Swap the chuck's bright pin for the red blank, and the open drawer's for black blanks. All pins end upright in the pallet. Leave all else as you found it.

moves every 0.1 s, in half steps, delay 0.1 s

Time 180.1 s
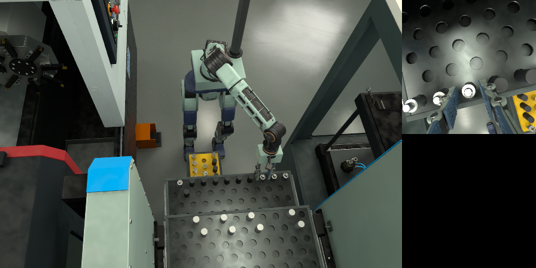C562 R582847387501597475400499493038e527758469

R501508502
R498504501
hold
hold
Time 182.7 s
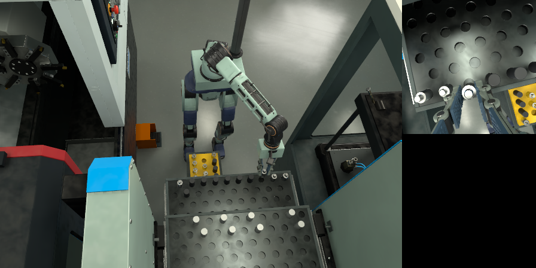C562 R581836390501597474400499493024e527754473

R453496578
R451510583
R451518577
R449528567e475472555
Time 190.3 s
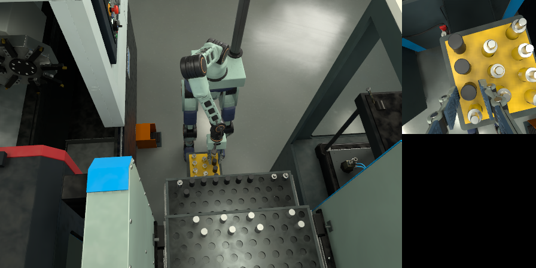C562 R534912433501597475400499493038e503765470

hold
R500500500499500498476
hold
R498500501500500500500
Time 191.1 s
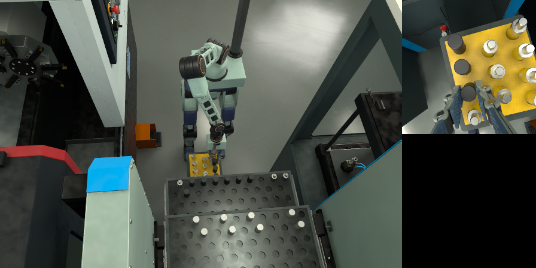C562 R534912433502597474400500493024e502765470

hold
R500496500
R500492500
R502488499
R502486499
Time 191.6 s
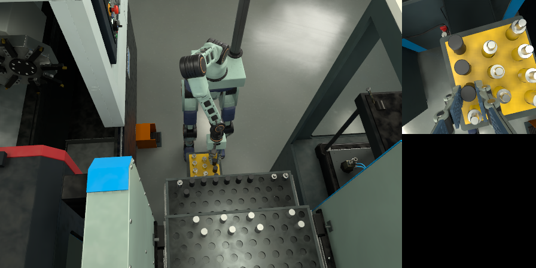C562 R534911433501597474400500493024e503765470

R500484500
R498480501
R500474500
R501470497e529468517
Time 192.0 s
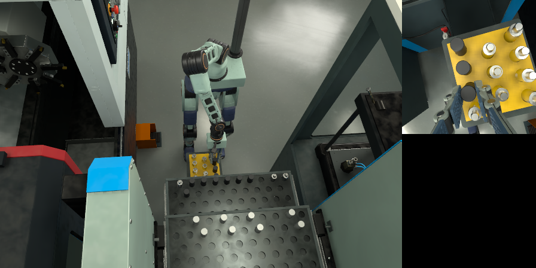C562 R534908433502597474400500493024e505761472

R500460500
R499446498
R507432495e536446547
R519422489
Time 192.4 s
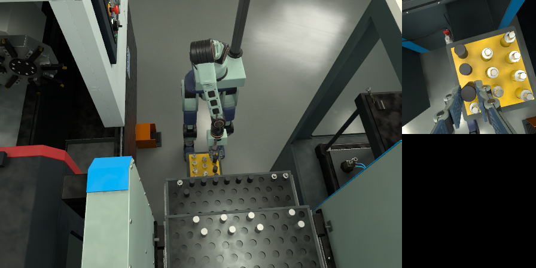C562 R534898432502597474400500493024e512752478

R530418483
R541414477500500500500
R549412476
R553412477e494482536
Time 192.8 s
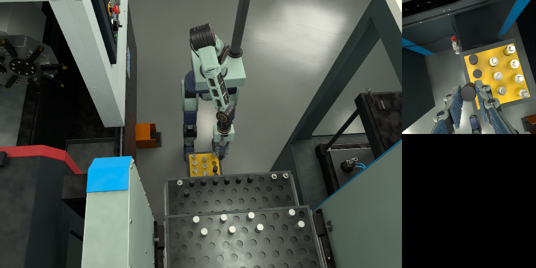C562 R542879428501597474400499493024e512743489

R552416478
R551416476
R550416474
R550412474
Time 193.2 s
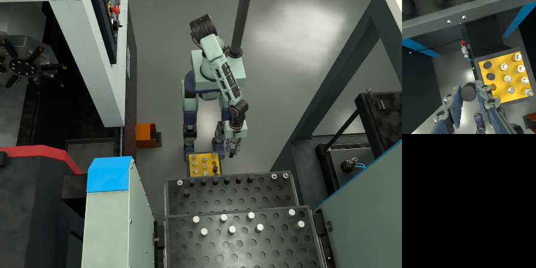C562 R553861424501597474400499493024e512739496

R552412473e509494507
R555414468
R551424463
R549432457
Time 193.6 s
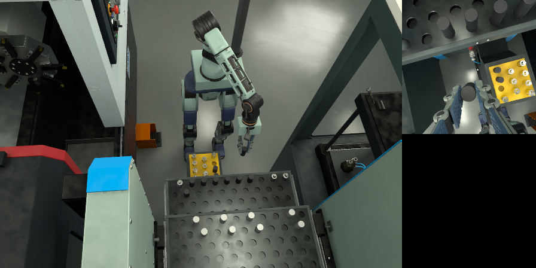C562 R565842417501597474400499493024e515738498

R545448446
R544460433
R544476421
R542488413e524552424
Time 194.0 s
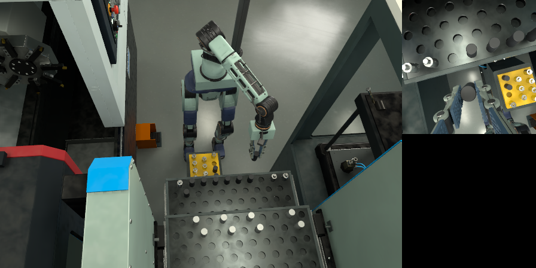C562 R575831405501597475400499493024e519742489

R537500417
R532514427
R519532453
R507546478
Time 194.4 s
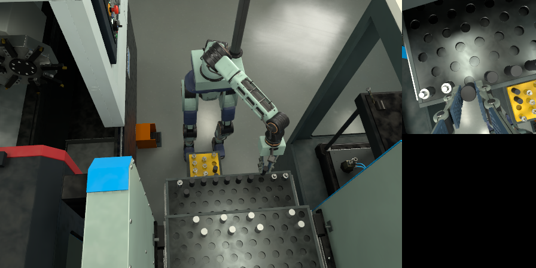C562 R583833388501597475400499493024e526754473

R500546494
R498538501
R498526501
R498514501
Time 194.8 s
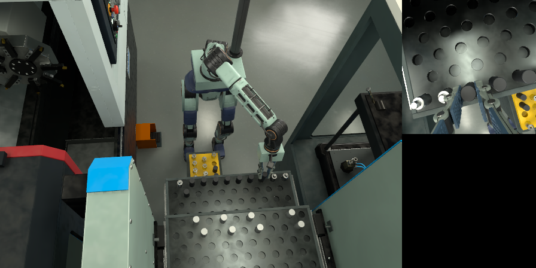C562 R583843387501597474400499493024e527757470

hold
R501500502
hold
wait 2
R500502500
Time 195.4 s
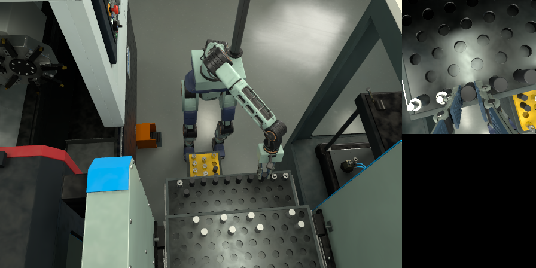C562 R583844387501597474400499493024e527757470

R501506502
R499508503
R499506503
R498504501
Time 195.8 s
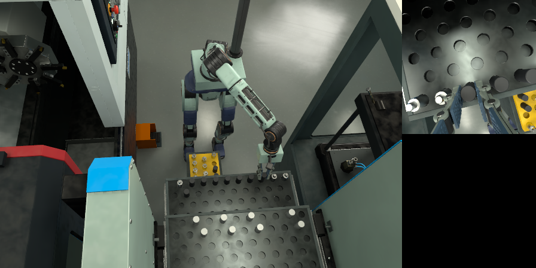C562 R583846387501597474400499493024e527758470

R498504501
R500506500
R500508500
R500510500
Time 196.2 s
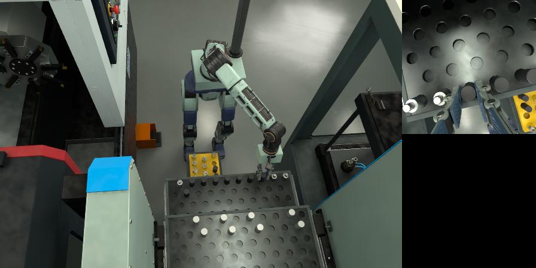C562 R583847387501597474400499493024e527758469

R500510500e494506496
R499506503
R498504501
hold
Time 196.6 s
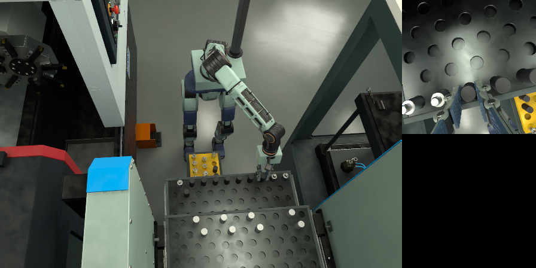C562 R583849387501597474400499493024e526759469

R500502500
R500504500
R500498500
hold
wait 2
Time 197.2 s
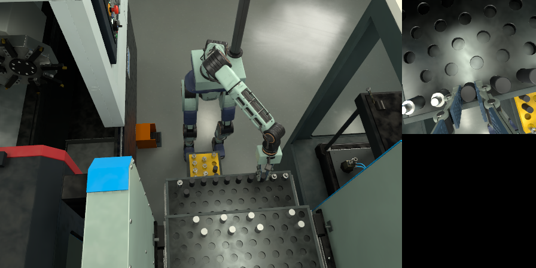C562 R583849387501597474400499493024e526759469

hold
hold
R500498500500500500514
R498500501500500500510
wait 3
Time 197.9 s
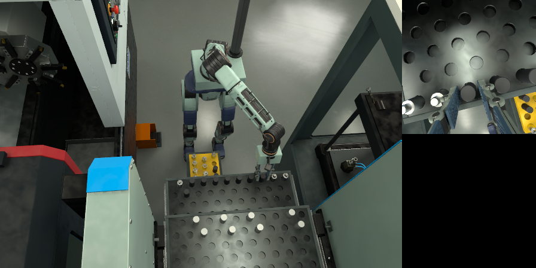C562 R582849387501597474400499493034e526759469

R500494500
R500484500500500500504
R501470502
R503460501
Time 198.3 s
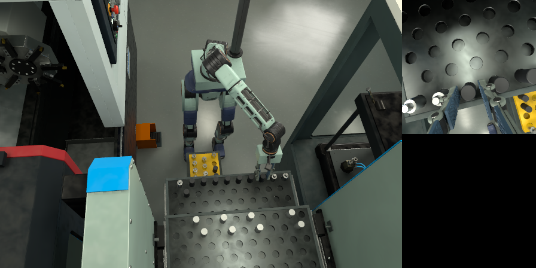C562 R582847387501597474400499493038e526758469

R515460501
R532468501
R552484503
R563502503
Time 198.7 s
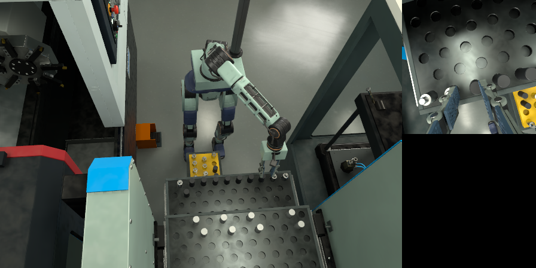C562 R587839388501597474400500493038e529757470

R550522504
R527540503
R506546500e499516485
R501540497
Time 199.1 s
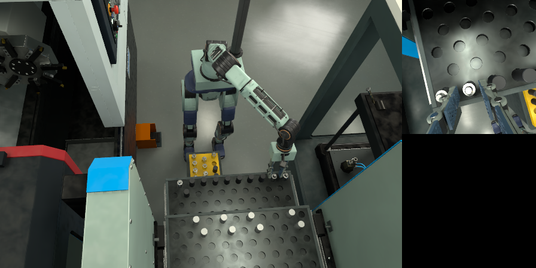C562 R596845388501597474400499493038e536760468

R501528497
R500516500
hold
hold
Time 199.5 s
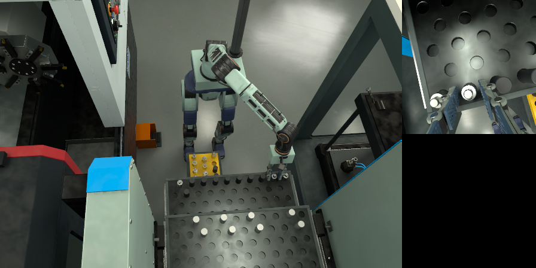C562 R596850388501597474400499493038e535762466

R500500500500500500476
hold
hold
hold
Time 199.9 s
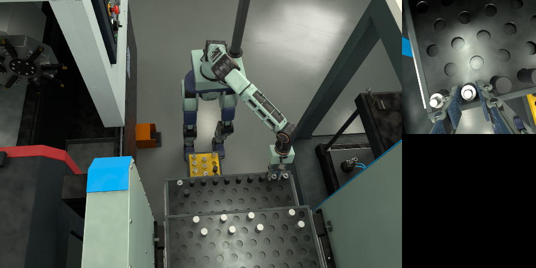C562 R596850388501597474400499493025e535762466

hold
hold
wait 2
R500496500
R500492500
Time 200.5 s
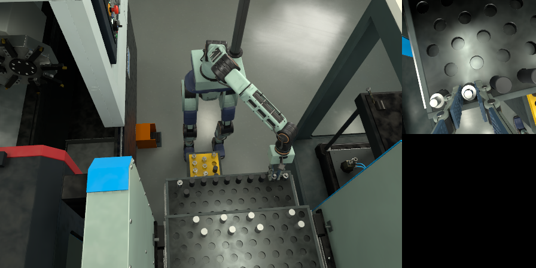C562 R596850388501597474400499493024e535762466

R500486500
R500484500
R500484500
R500484500
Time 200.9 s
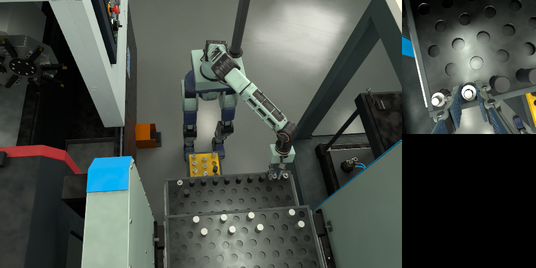C562 R596848388501597474400499493024e535761466

R500478500
R500470500
R498460501
R498452505
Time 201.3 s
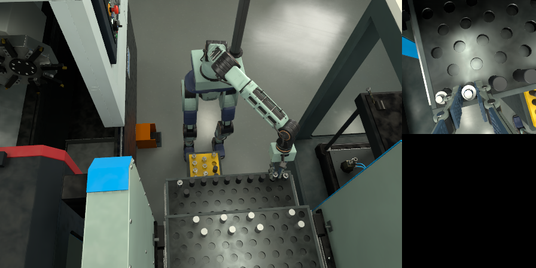C562 R596843388501597474400499493024e535760467

R486456522
R475470543e468464535
R461488569
R451504585
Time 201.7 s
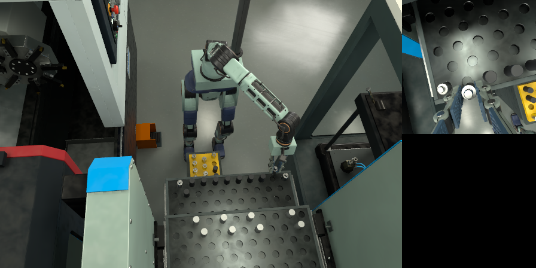C562 R593835393501596474400499493024e532754473

R445516585
R442522577
R442534565e468468554
R441546557
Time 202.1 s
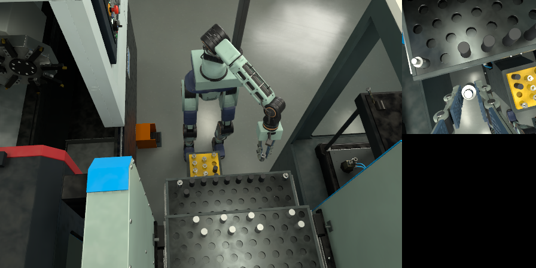C562 R581838410501596473400500493024e523742488

R439560543
R435570533
R433572526
R432572524e474506499
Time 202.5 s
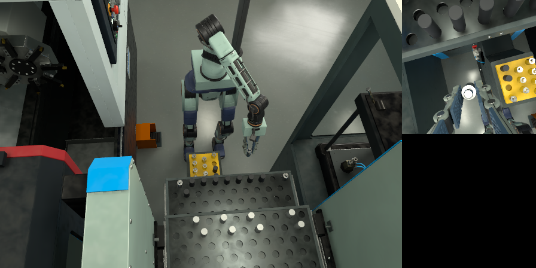C562 R568851420501596474400499493024e518739495

R433572526
R432572528
R430572529
R430574529
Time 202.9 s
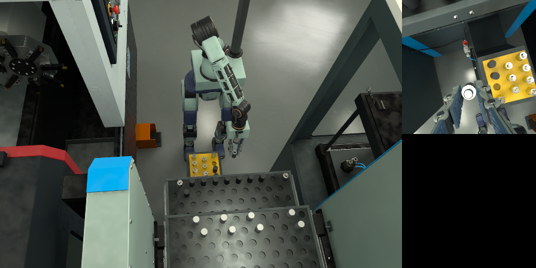C562 R553867425502597474400500493024e513740494

R435574525
R440576523e496520470
R452580521
R467580516e538528446
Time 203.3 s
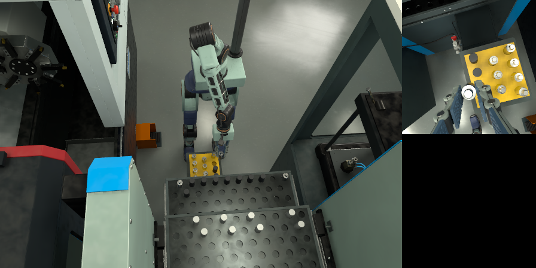C562 R538884431502597474400500493024e511744489

R484576510e533536442
R496570506
R498556501
R499544498
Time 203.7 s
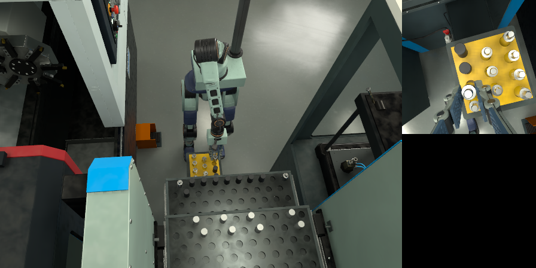C562 R534901433501597475400499493024e515752477

R499528498
R502514499
hold
hold
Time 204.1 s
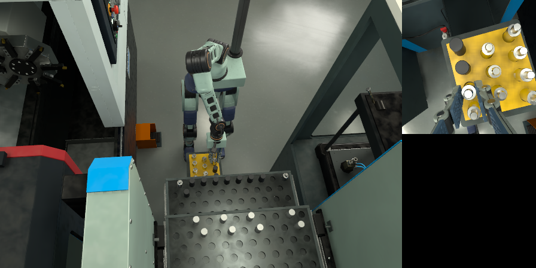C562 R534908433501597474400499493024e508760472

hold
R500500500
R500502500
hold
R502502499
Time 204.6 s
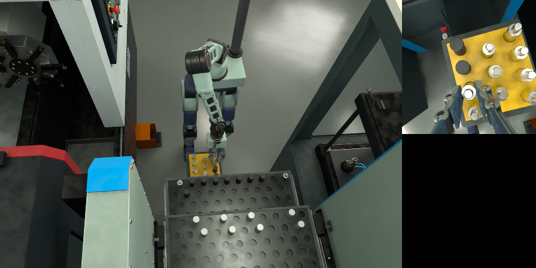C562 R534908433501597474400499493024e508760472

R502504499
R500506500
R498506501
R498506501
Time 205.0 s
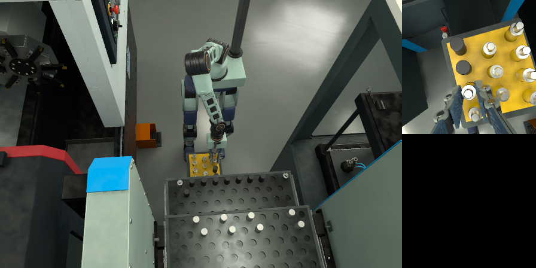C562 R534909433501597474400499493024e507761471

R500508500
R501510502
R501510502
R500508500
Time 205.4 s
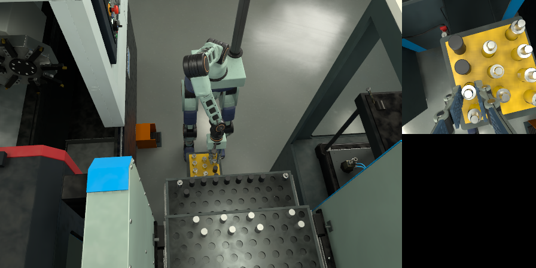C562 R534911433501597474400499493024e505763470

R500508500
R500506500
hold
R500502500
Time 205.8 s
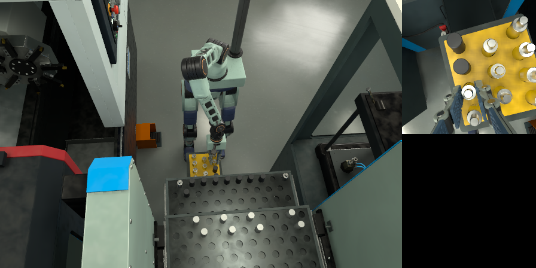C562 R534913433501597474400499493024e504765469

R500504500
R500498500
hold
hold
R500500500
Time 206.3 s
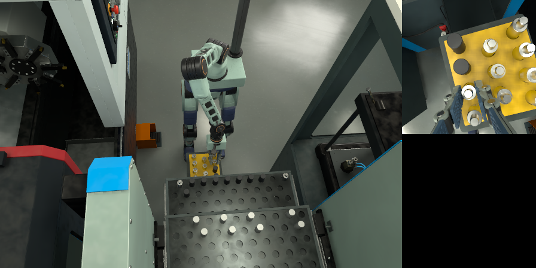C562 R534913433501597474400499493024e504765469

hold
hold
R500500500500500500514
R500500500500500500510
hold
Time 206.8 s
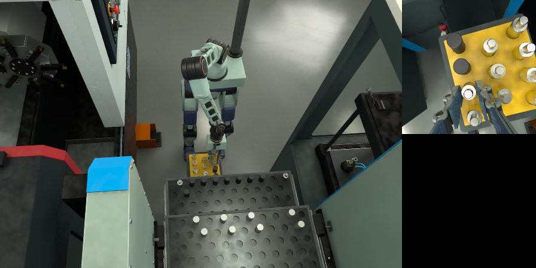C562 R534913433501597474400499493031e504765469

hold
R500498500
R500490500
R500478500500500500504
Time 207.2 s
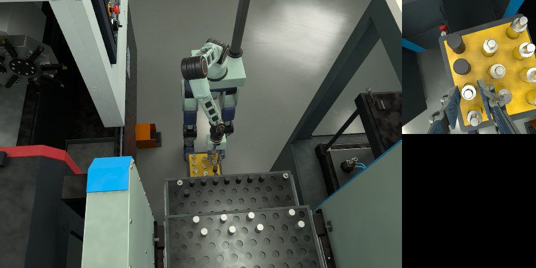C562 R534913433501597474400499493034e504765469

R500466500
R499460498
R500458489
R502464476
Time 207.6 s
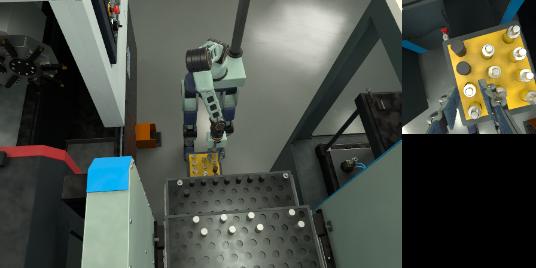C562 R534905433501597474400499493038e508758473

R506482456
R507506449e538512480
R504528465
R500538483e489536470
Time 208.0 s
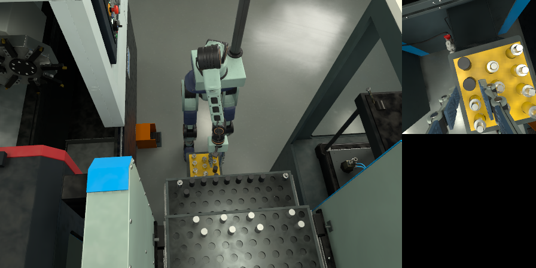C562 R535904424501597474400499493038e519755473

R500536494
R499530496
R499520498
R499510498
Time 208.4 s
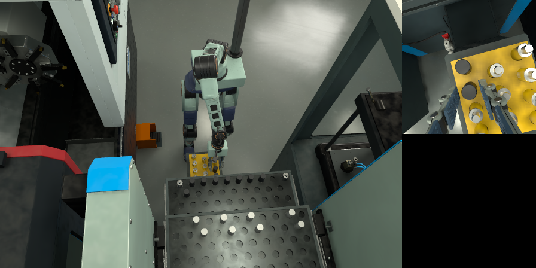C562 R535911422501597475400499493038e516762468

hold
hold
R500500500500500500476
hold
hold
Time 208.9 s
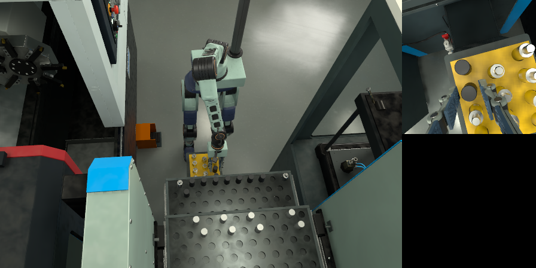C562 R535912422501597474400499493038e515764467

hold
hold
hold
hold
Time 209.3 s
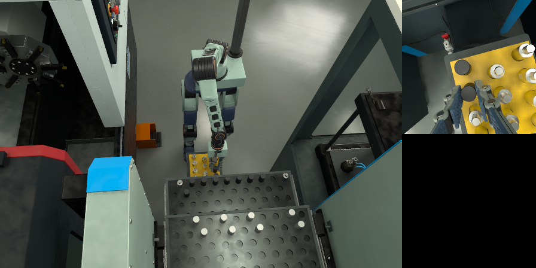C562 R535912422501597474400499493024e515764467

hold
R501496502
R500492500
R499488498
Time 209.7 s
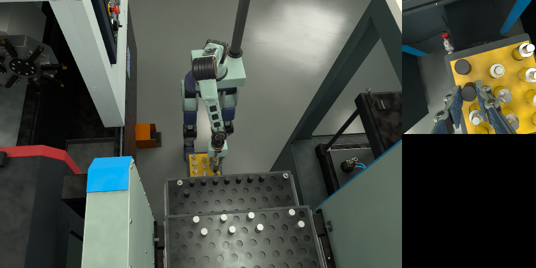C562 R535911422501597474400499493024e515763467

R499486498
R500484500
R500480500
R500476500
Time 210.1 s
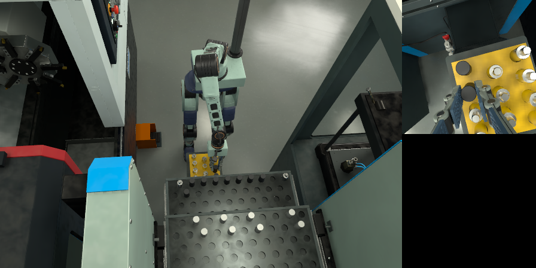C562 R535908422501597474400499493024e517761468

R500472500e512476517
R500460500
R501446502
R507434502
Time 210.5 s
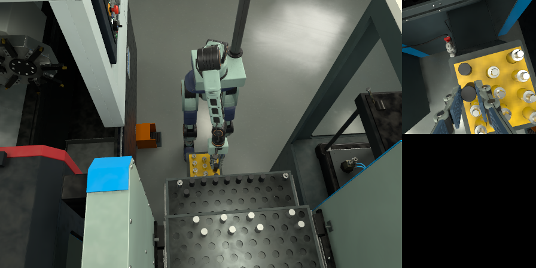C562 R535901422501597474400499493024e518756472

R519426500
R537422496
R550420493
R558420490
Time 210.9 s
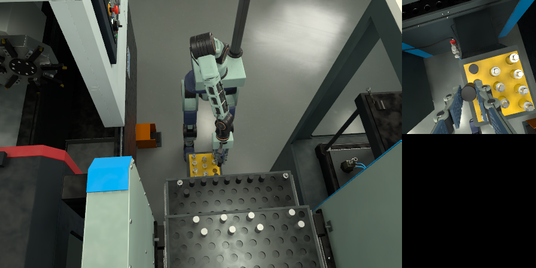C562 R541885422501597474400499493024e512748482

R559424488
R560424490e507482525
R560422490
R556422491
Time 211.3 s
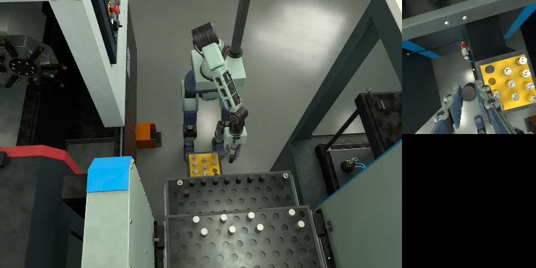C562 R554868420501597475400499493024e514743489

R559420492
R559424492
R560426490
R557428486e514496504
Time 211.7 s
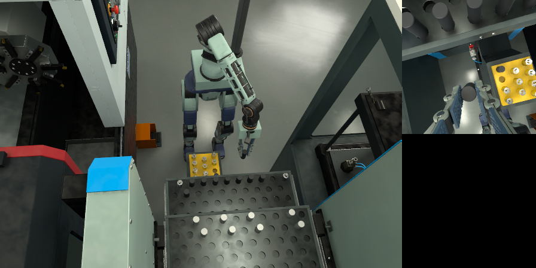C562 R566851418501597474400499493024e518739494

R557430482
R554440473
R556448459
R551460446
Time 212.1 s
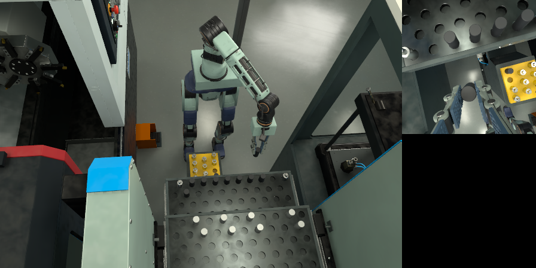C562 R579837414501597475400499493024e522739493

R547470435
R548478426
R549486421
R542500426e534554439
